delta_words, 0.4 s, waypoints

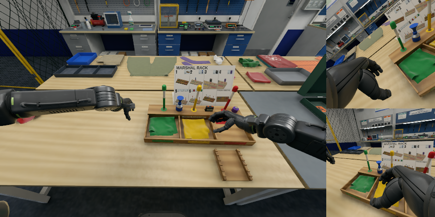R 212 404 306, -71 71 1, 1 -1 100, 48, tips 13 9 104, 18 70 105, 3 70 105, -11 70 102, -23 72 92. L -159 426 390, 9 100 -1, 0 -1 -100, 47, tips 12 -10 105, 18 -69 105, 3 -69 105, -11 -70 102, -23 -71 92. Base. Head 0 45. Camera 637, 0 71 71, 100 0 0

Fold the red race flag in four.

R right 1t500500500i500500500m500500500r500500500l500500500 L right 0t500500500i500500500m500500500r500500500l500500500 B500521500
